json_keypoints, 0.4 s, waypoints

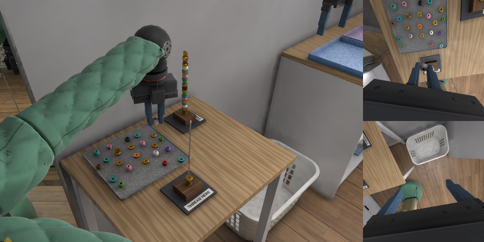R 594 -441 364, 0 0 -100, 0 -100 0, 110. L 678 180 220, 0 0 -100, -32 -95 0, 19. Base. Camera 106 528 712, 64 -49 -60, -60 -80 1
{"right": {"points": [594.6, -440.9, 483.7, 594.5, -375.6, 363.8, 594.3, -505.6, 363.6]}, "left": {"points": [677.2, 180.0, 340.1, 671.7, 162.0, 220.1, 683.9, 198.7, 220.2]}, "base": [0.0, 0.0, 0.000]}

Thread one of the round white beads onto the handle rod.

{"right": {"points": [594.6, -441.1, 482.8, 594.5, -375.8, 363.0, 594.4, -505.8, 362.6]}, "left": {"points": [616.6, 158.5, 415.6, 611.6, 141.4, 295.6, 620.5, 176.5, 295.7]}}
